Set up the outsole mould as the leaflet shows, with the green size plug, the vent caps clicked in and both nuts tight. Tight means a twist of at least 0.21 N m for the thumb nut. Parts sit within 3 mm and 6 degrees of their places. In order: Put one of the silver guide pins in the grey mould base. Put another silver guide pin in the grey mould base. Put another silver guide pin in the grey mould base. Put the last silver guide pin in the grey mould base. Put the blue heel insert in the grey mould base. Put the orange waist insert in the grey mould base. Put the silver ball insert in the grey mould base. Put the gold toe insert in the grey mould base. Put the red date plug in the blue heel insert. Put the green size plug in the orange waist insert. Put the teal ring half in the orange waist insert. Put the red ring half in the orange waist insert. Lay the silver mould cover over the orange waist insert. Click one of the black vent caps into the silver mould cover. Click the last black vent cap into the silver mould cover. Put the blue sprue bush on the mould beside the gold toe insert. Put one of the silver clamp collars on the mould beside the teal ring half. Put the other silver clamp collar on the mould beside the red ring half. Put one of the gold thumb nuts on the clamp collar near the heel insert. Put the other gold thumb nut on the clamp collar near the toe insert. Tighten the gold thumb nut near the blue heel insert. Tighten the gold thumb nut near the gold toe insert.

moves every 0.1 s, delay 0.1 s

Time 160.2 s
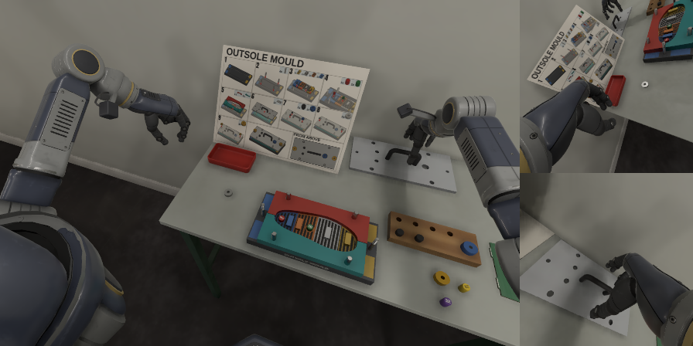C550 R613630385499600500530500595096t515491624i521604625m505603626r486579622l475562607e603585281 L449611370500600500410500456024t515473625i523434625m507434625r490460566l479461559e407594296

Rr501509498l500515494
Rl500506497
hold
Rr500501500
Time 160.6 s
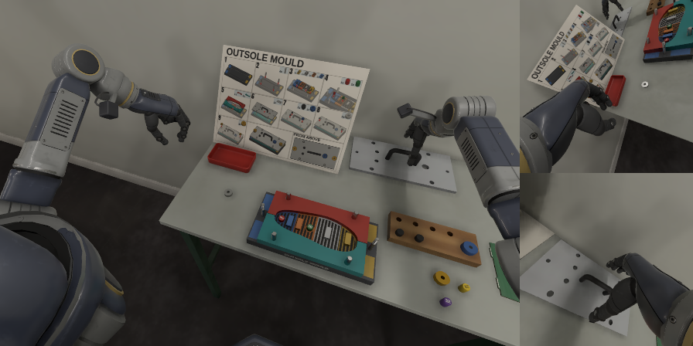C550 R613630385499600500530500595096t515488623i521604625m504606626r488606621l472603603e603585281 L449611370500600500410500456024t515473625i523434625m507434625r490460566l479461559e407594296

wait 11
R501500500t500509502i500495501m500495500r500495500l500496502
R502500502t500513502i500491501m500491500r500490500l501493504
R502500502t500516501i500490500m500489500r500488500l501492504
R502501502t500512500m500488500r500488500l500494503
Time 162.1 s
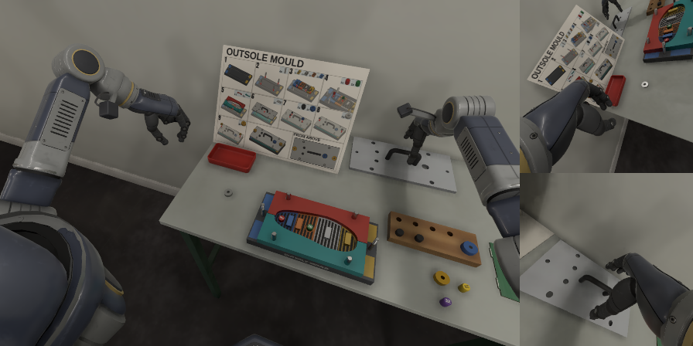C550 R613631385499600500530500595089t515495624i521596627m504602625r488602622l472601604e603585282 L449611370500600500410500456024t515473625i523434625m507434625r490460566l479461559e407594296

R502501502t500510500i500498498m500488500r500488500l500492503
R501501502500499500500t500513500i500494499m500488500r500488500l500491503
R501503501t500513500i500490500m500488500r500488500l500491502
R501506501t500511500i500489500m500488500r500488500l500486501
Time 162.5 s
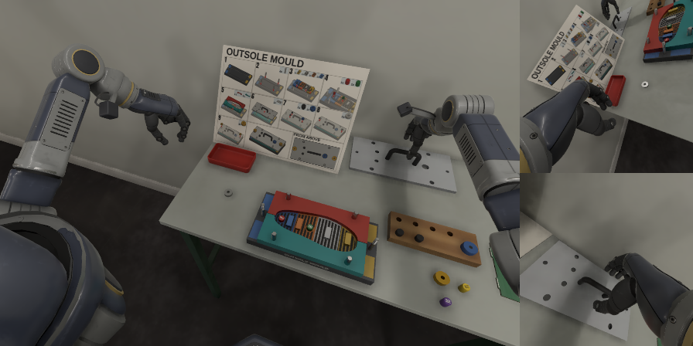C550 R613631387499600500529501596063t515510625i521590626m504587626r488586621l472591608e601583284 L449611370500600500410500456024t515473625i523434625m507434625r490460566l479461559e407594296

R501510500t500502500i500489500m500490500r500495500l500488500
R501514499t500501500i500490500m500495500r500495500l500492500
R500515498t500502500i500495500m500497500r500497500
R500515498t500503499i500498499l500499500
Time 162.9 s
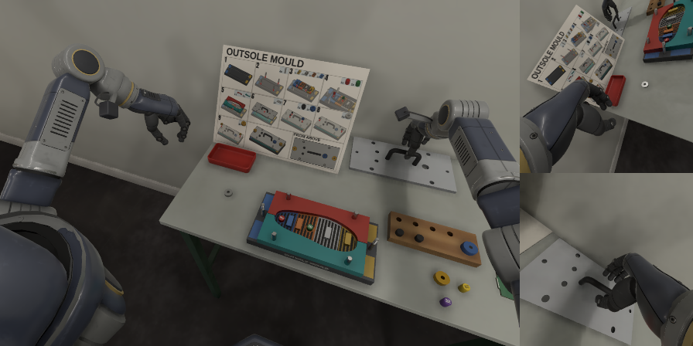C550 R614636388499600500529501596041t515519625i521576626m504574626r488576622l472576609e599584285 L449611370500600500410500456024t515473625i523434625m507434625r490460566l479461559e407594296

R500514498t501513498i500494499m500495499
R500512498t500501500i500499500m500499500
R500506498
R500501498t499494501m500502500
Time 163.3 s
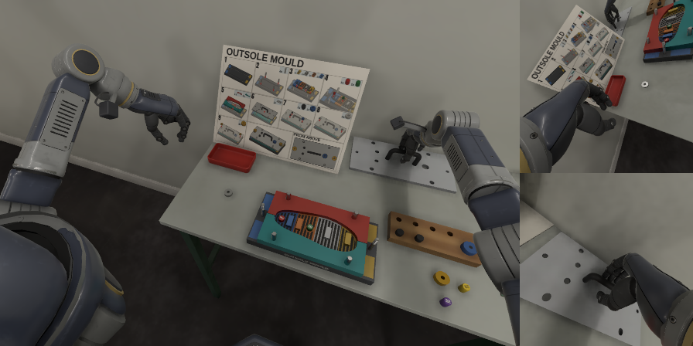C550 R614642388499600500529501596028t516527624i521570625m504570625r488573622l472575609e597586285 L449611370500600500410500456024t515473625i523434625m507434625r490460566l479461559e407594296

hold
Rt500504500i500495500m500495500r500496500l500496500
Rt500506500m500495500r500495500
Ri500495500m500495500r500495500l500495500
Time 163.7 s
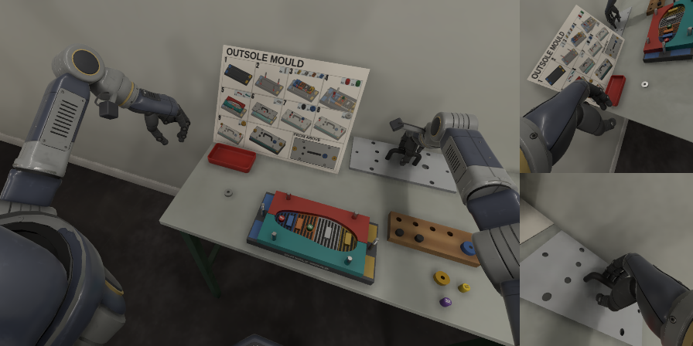C550 R614643388499600500529501596031t515524624i521570626m504570625r488571622l472573609e597586285 L449611370500600500410500456024t515473625i523434625m507434625r490460566l479461559e407594296

Rt500505500i500495500m500495500r500495500l500495500
Rt500504500i500495500m500495500r500495500l500495500
Rt500504500i500494500m500495500r500495500l501494500
Rt500504500i500494500m500495500r500495500l501494500
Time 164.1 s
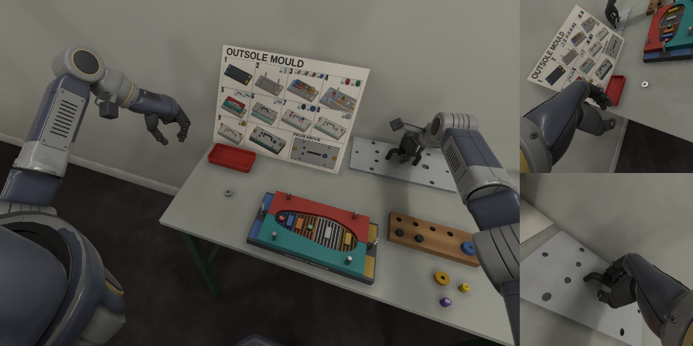C550 R614643388499600500529501596018t515530624i521563626m504563625r488565622l472567609e597586285 L449611370500600500410500456024t515473625i523434625m507434625r490460566l479461559e407594296

Rt500504500i500494500m500495500r500495500l500494500
Rt500505500i500494500m500495500r500495500l500494500
Rt500505500i500494500m500495500r500495500l500494500
Rt500505500i500494500m500495500r500495500l500494500
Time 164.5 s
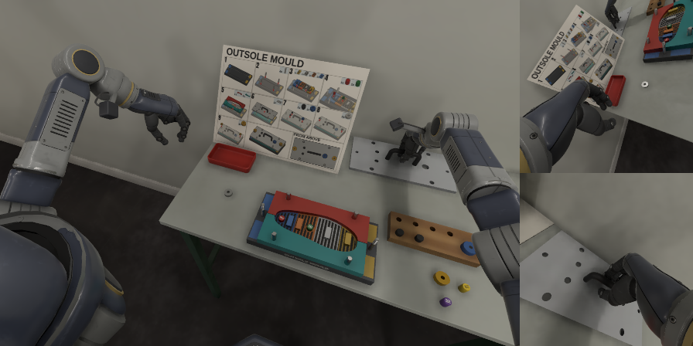C550 R614643388499600500529500596007t515535625i521556626m504557625r488558622l472559610e597586285 L449611370500600500410500456024t515473625i523434625m507434625r490460566l479461559e407594296

Rt500505500i500495500m500495500r500495500l500499499
Rt500505500m500496500r500495500
Rt500503499i500496499m500499500r500493500l501497499
Rt501515494i499488495m500497498r500494500l501499500
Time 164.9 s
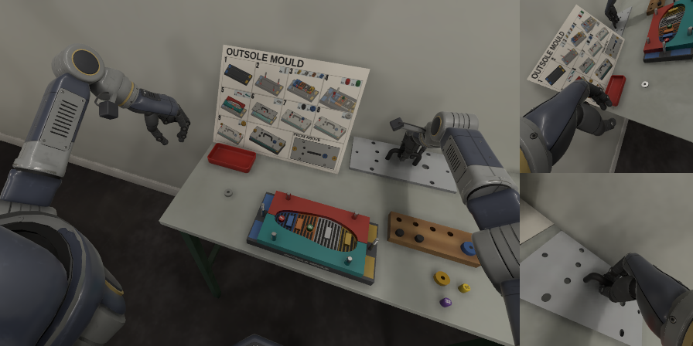C550 R614643388499600500529500596000t515539625i521554627m504552626r488552622l472558609e597586285 L449611370500600499410500456024t515473625i523434625m507434625r490460566l479461559e407594295

Rt503527487i498481492m500494496l501498500
Rt504531483i498479490m501493496l501497499
hold
Rt504528485i495480490m501495497
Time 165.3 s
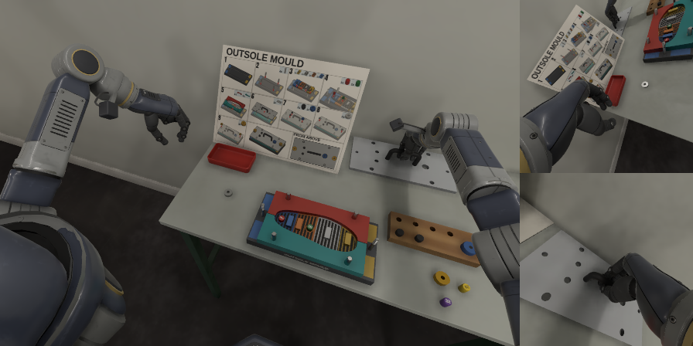C550 R614643388499600499529501596000t516544623i523551626m504548623r488547622l472558609e597586285 L449611370500600500410500456024t515473625i523434625m507434625r490460566l479461559e407594295

Ri497479490l501496499
hold
hold
R500497498
hold
Rt504527486
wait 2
R500495498
R500493498
R500488498l502495499
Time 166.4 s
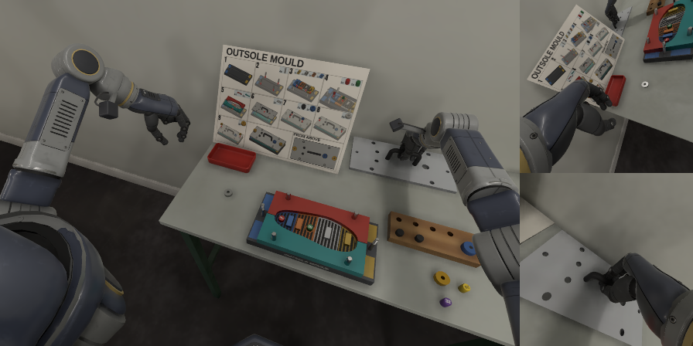C550 R614643387500600499529501596000t516544623i522552626m505548623r488547622l472558609e597586284 L449611370500600499410500456024t515473625i523434625m507434625r490460566l479461559e407594295

R499481498
R498469498
R499455498i497478489l501497499
R499450497r501495497
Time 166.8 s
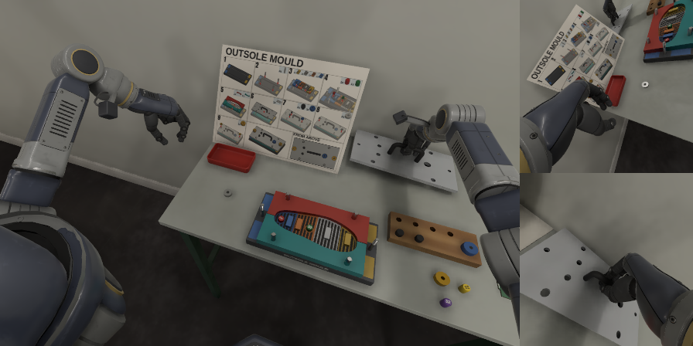C550 R613635387499600500529501596000t516544623i522552626m505547623r488548622l473556609e599585283 L449611370500600499410500456024t515473625i523434625m507434625r490460566l479461559e407594295

R498451497e506480503
R497453496e506478504
R497451496r500498499e503479504
R495451494e502480504
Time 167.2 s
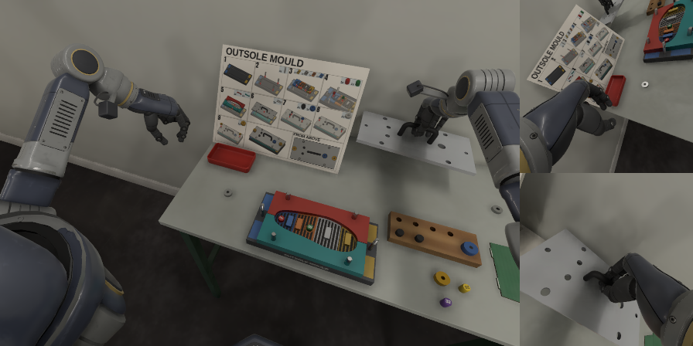C550 R613616387499600500529500596000t516544623i522551626m505547623r488546621l472555609e603578283 L449611370500600499410500456024t515473625i523434625m507434625r490460566l479461559e407594295

R494452493e502479502
R493452492e502476504
R492452491
R491453490
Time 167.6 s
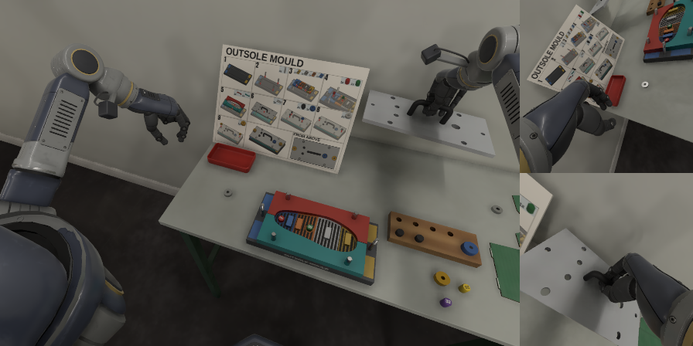C550 R610596384499600500529500596000t516544623i522551626m505547623r488546621l472555609e605570284 L449611370500600499410500456024t515473625i523434625m507434625r490460566l479461559e407594295

R489454490
R487455488500501500500
R485456487t503527486i497478489r501497499
R483458484
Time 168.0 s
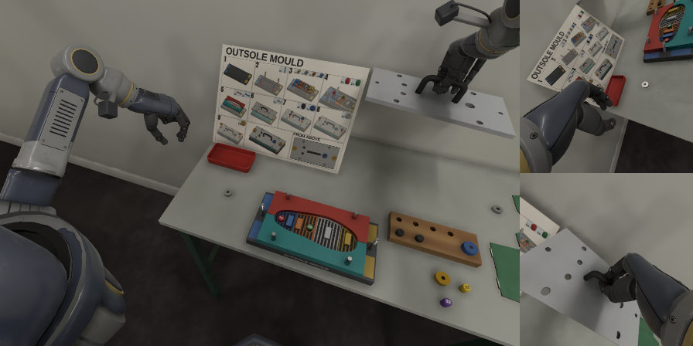C550 R605578380499600500530500595000t516544623i522551626m505547622r488546621l472555609e605562285 L449611370500600499410500456024t515473625i523434625m507434625r490460566l479461559e407594295

R481460482e499479501
R478463480
R475466478
R472472475
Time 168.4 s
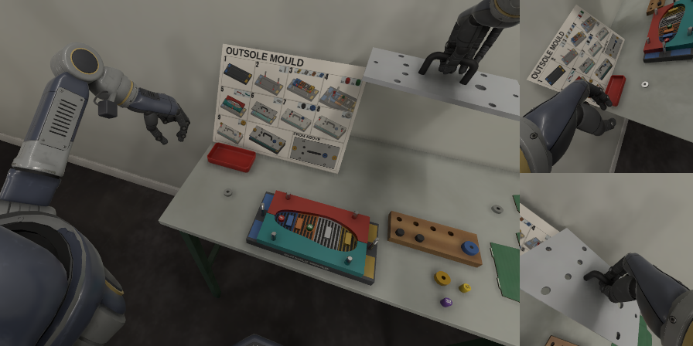C550 R596563373500600500530500595000t516544623i521552626m505547622r488546621l472555609e606555284 L449610370500600499410500456024t515473625i523434625m507434625r490460566l479461559e407594295

R470478473
R468485472500501501500
R467491472e500499500
R467499471
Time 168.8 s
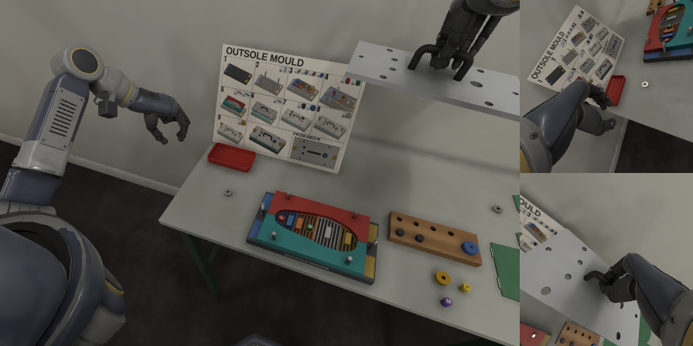C550 R583556362499600501531500595000t516544623i521552626m505547622r488546621l472555609e607554284 L449610370500600499410500456024t515473625i523434625m507434625r490460566l479461559e407594295

R468505471
R468510472e505503496
R468513473e509491492
R470517474e510485490
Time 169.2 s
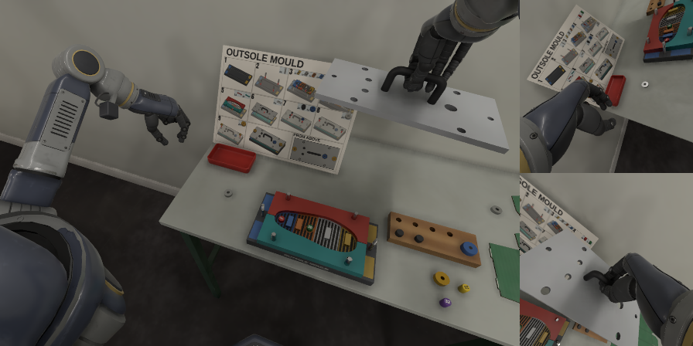C550 R569561350499600501531499595000t516544623i521552626m505547622r488546621l472555609e608557283 L449611370500600499410500456024t515473625i523434625m507434625r490460566l479461559e407595295

R472520476499501500500t503526487i498477489r501497498l500498500e510485490
R474521478e508483491
R476524478e504494496
R477527479l501497499e498507503
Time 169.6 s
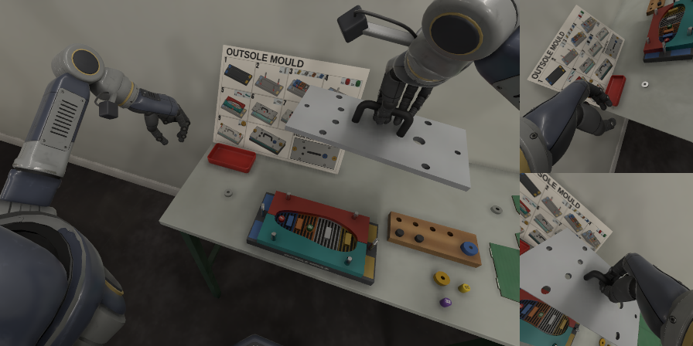C550 R557571340500600500531500595000t516544623i521552626m505547622r488545621l472554609e612550279 L449611370500600500410500456024t515473625i523434625m507434625r490460566l479461559e407594295

R477528481e498503503
R479529482e498499502
R481529482e497505504
R483532483e495512506
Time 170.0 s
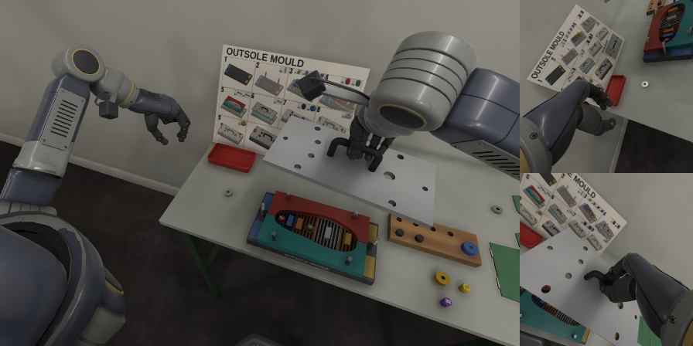C550 R547586332500600500531500595000t516543623i521552626m505547622r488545620l471554609e612551280 L449611370500600499410500456024t515473625i523434625m507434625r490460566l479461559e407594295

R485534485e493516507
R487536487500501500500i498476488r500499499e494517507
R488536489e494519505 Le500500502
R491536491e494521504
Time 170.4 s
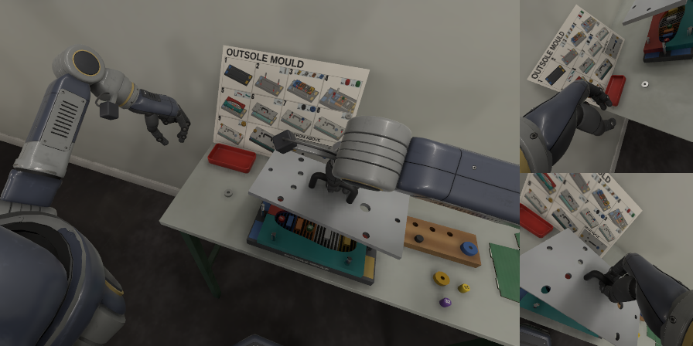C550 R541603326499600500532500595000t516543623i521552626m505547622r488545620l471553609e609558283 L449611370500600500410500456024t515473625i523434625m507434625r490460566l479461559e407594295

R494534493e498518501
R497527495e498514500
R498517497e499509500
R500506498e499504500
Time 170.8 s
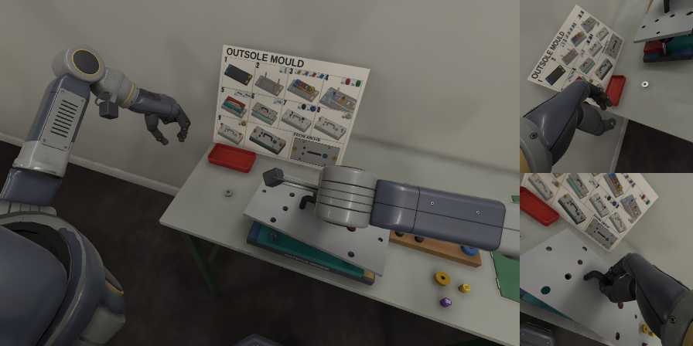C550 R538619324499600500532500595000t516543623i521551626m505547622r488546620l471554609e607567284 L449611370500600499410500456024t515473625i523434625m507434625r490460566l479461559e407594295

Re502501499
Rt502526487l502497499
hold
hold
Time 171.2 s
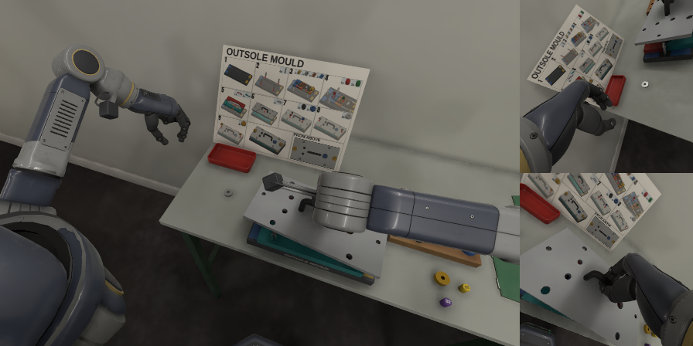C550 R538620324499600500532500595000t516543623i521551626m505547622r488546620l472554609e607569283 L449611370500600500410500456024t515473625i523434625m507434625r490460566l479461559e407594295

R500496499
hold
R500497498500497499500
R501498498500494497500
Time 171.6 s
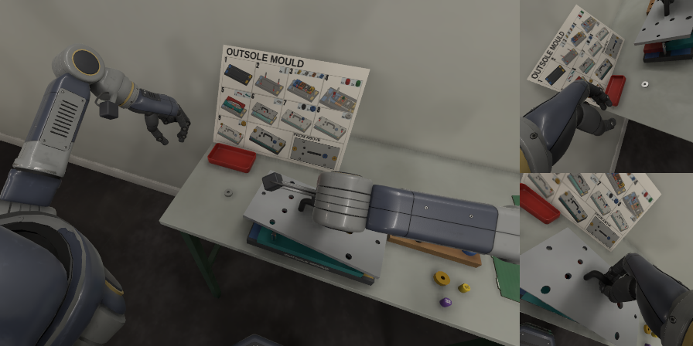C550 R538620324500600500532500595000t516543623i521551626m505547622r488546620l472553609e607569284 L449611370500600499410500456024t515473625i523434625m507434625r490460566l479461559e407594295

R502499498501494496500e501494500
R501499498501495496500
R500497498500496498500
R500496498
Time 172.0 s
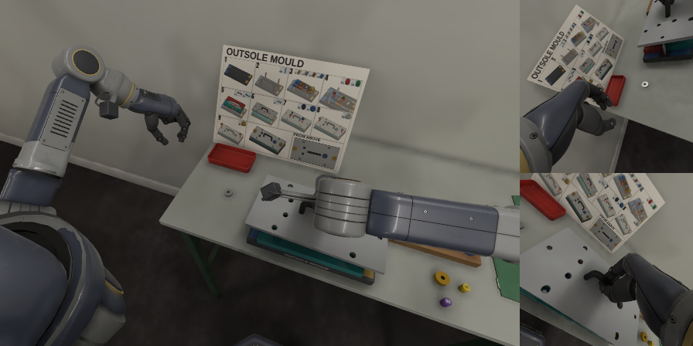C550 R538622324505600501523498597000t516543623i521551626m505547622r488546620l472553609e607567284 L449611370500600499410500456024t515473625i523434625m507434625r490460566l479461559e407594295

hold
hold
Rr500499500l503497499
hold
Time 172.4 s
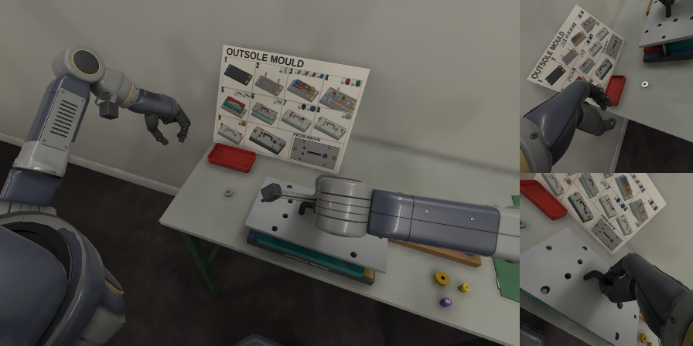C550 R538622324505600500522499597000t516543623i521551626m505547622r488546620l472553609e607567283 L449611370500600499410500456024t515473625i523434625m507434625r490460566l479461559e407594295

hold
hold
Rr501497499l502498499
R501497498
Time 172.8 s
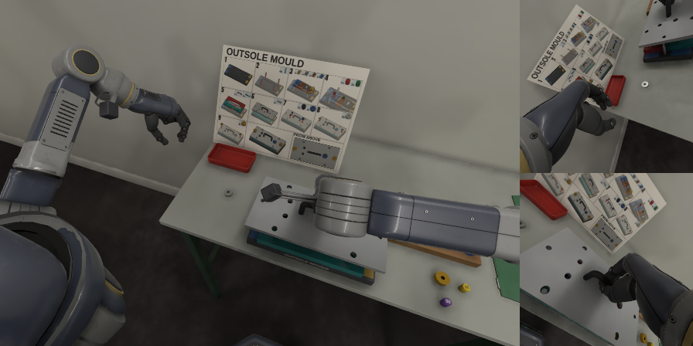C550 R538622324505600500523499597000t516543623i521551626m505547622r488546621l472553609e607567283 L449611370500600499410500456024t515473625i523434625m507434625r490460566l479461559e407594295

hold
hold
hold
R500497499501500499500
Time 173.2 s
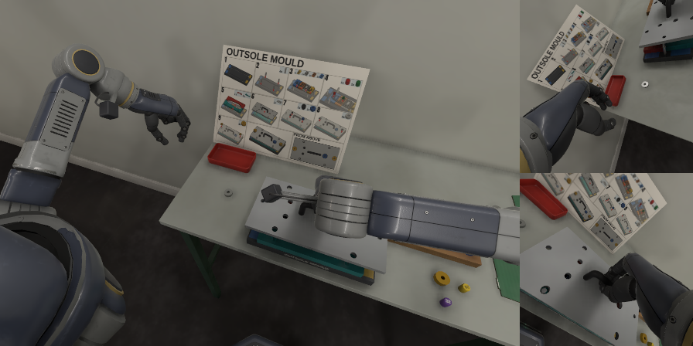C550 R538622324505600500523499597000t516543623i521551626m505547622r488546621l473554609e607567283 L449611370500600499410500456024t515473625i523434625m507434625r490460566l479461559e407594295

R500499500500500498500
R501500500500500498500
R501500499
R500500499t502525488r500497498
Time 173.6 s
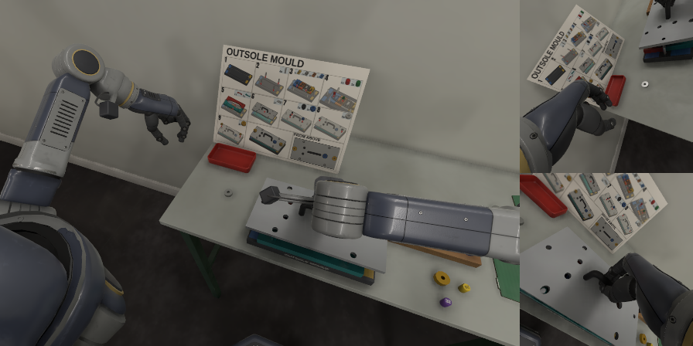C550 R539623324507600501522498597000t516543623i521551626m505547622r488546621l473554609e607568284 L449611370500600499410500456024t515473625i523434625m507434625r490460566l479461559e407594295

R500500499
hold
hold
hold
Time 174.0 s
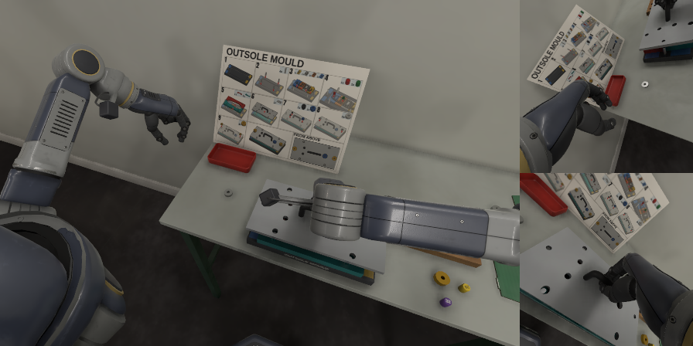C550 R539625324507600501522498597000t516543623i521551626m505547622r488545621l473554609e606568284 L449611370500600499410500456024t515473625i523434625m507434625r490460566l479461559e407594295

R500499498
R501502498e500500500
R501504498
R501503498
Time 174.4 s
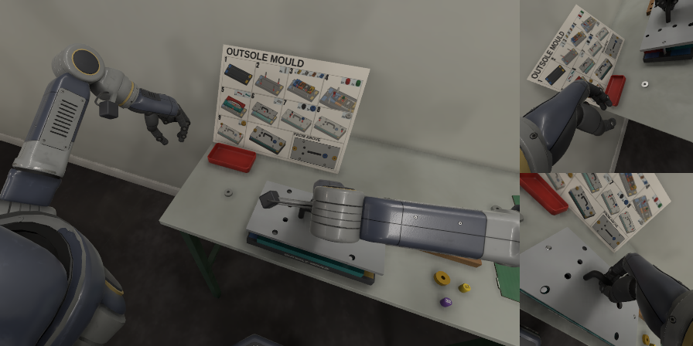C550 R539626324507600501522498597000t516543623i521551626m505547622r488545621l473554609e606569284 L449611370500600499410500456024t515473625i523434625m507434625r490460566l479461559e407594295

R502502498
R502500497500499499500
R500498498
R498498499l500498499
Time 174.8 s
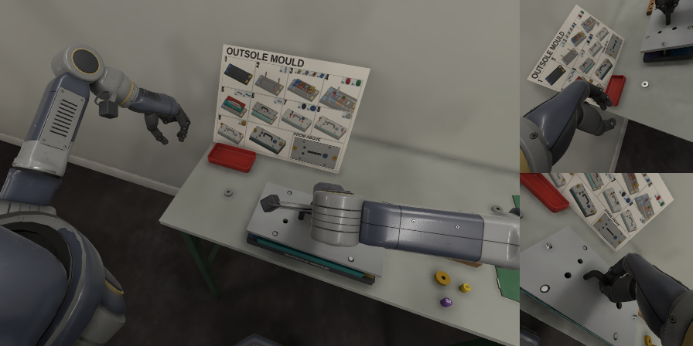C550 R539628324508600501522498598000t516543623i521551626m505547622r488545621l473553609e607570284 L449611370500600499410500456024t515473625i523434625m507434625r490460566l479461559e407594296

R500497500
R501497499
R501497498
R500497496
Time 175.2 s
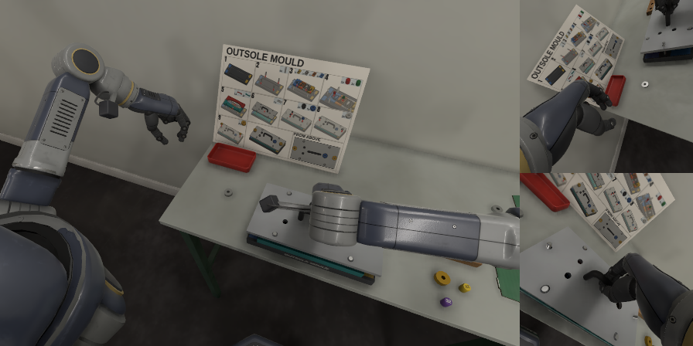C550 R539629324508600501522498598000t516543623i521551626m505547622r488545621l472553608e606570284 L449611370500600499410500456024t515473625i523434625m507434625r490460566l479461559e407594295

hold
R501498498
R501501499e500499500
R501503499
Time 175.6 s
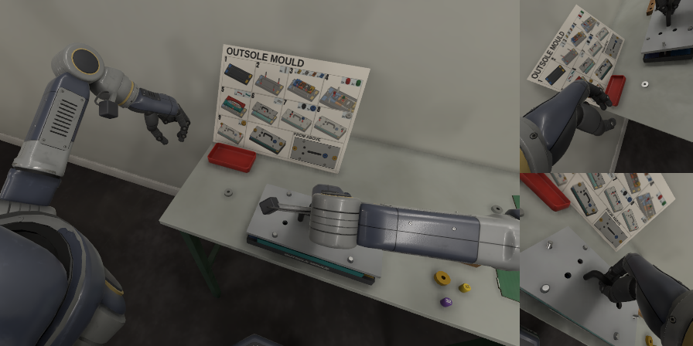C550 R539630324508600501522498598000t516543623i521551626m505547622r488545621l472553608e606571284 L449611370500600499410500456024t515473625i523434625m507434625r490460566l479461559e407594295

hold
hold
R501496498
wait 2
R501500498t500513495i498487495m500498499r500498499l501499500
Rt500499500i500499500m500499500r500499500l500499500
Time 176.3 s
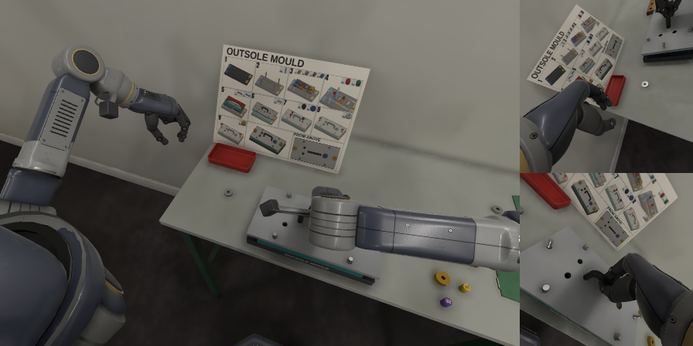C550 R539632324508600501522498598000t516543623i521551626m505547622r488545621l472553608e606571284 L449611370500600499410500456024t515473625i523434625m507434625r490460566l479461559e407594295

Rt500498500i500501500m500503501r500502500l500502500
Rt500497500i501503500m500505501r500503500
Rt499497500i500502499m500506501r499505500l500505500
Rt499492500i500509499m500510501r500512500l500509500
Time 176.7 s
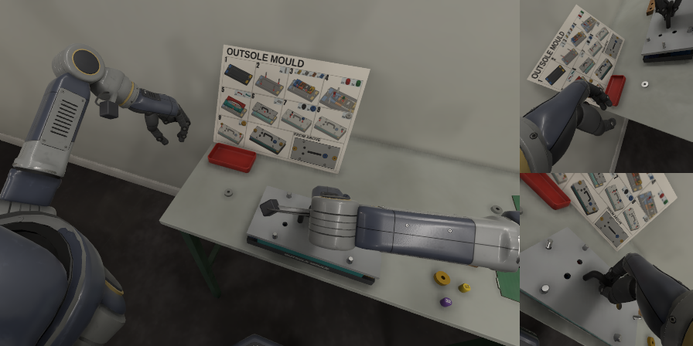C550 R539632325508600501522497598000t517540624i521555627m505548622r488547621l472554608e606571284 L449611370500600500410500456024t515473625i523434625m507434625r490460566l479461559e407594296

Rt499481500i500518498m500518502r500524502l500514501
Rt499484500i500520497m499518502r500519501l499512501
Rt499491501i500511499m499513502r500512500l501511500
Ri500502500
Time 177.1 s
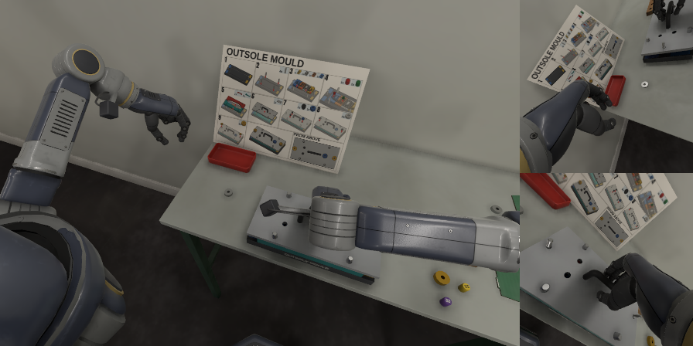C550 R539632324508600501522497598028t515524624i521570625m505565624r487568622l471568609e606571284 L449611370500600500410500456024t515473625i523434625m507434625r490460566l479461559e407594296

hold
Ri500498500m500501500r500501500
hold
hold
R500489499
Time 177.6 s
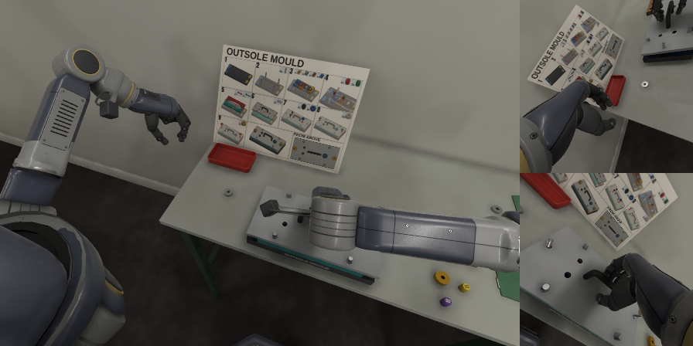C550 R539632324508600501522498598034t515522625i521571625m504571625r487572622l472574609e606571284 L449611370500600500410500456024t515473625i523434625m507434625r490460566l479461559e407594296

R500479499e500488502
R501475499e502486501
R503476499501499500500e505489498
R514481498501495501500e518488486
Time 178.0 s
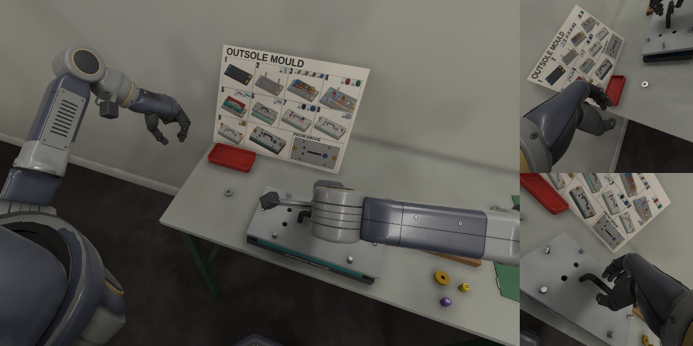C550 R539625324508600501522497598034t515522625i521571625m504571625r487572622l472574609e607568284 L449611370500600500410500456024t515473625i523434625m507434625r490460566l479461559e407594296

R527488498500489501500
R537494498500485502500
R541499497501483502500e542495445
R542502496500482502500e538494440
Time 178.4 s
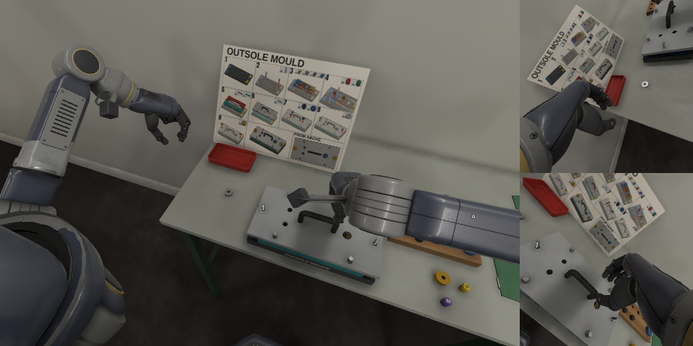C550 R549619325506600502507497600034t515522625i521571625m504571625r487572622l472574609e620564272 L449611370501600499410500456024t515473625i523434625m507434625r490460566l479461559e407594296

R542504497500481502500e528495441
R542506498500481502500e521493445
R541508498500482502500e515489453
R541511498500482502500
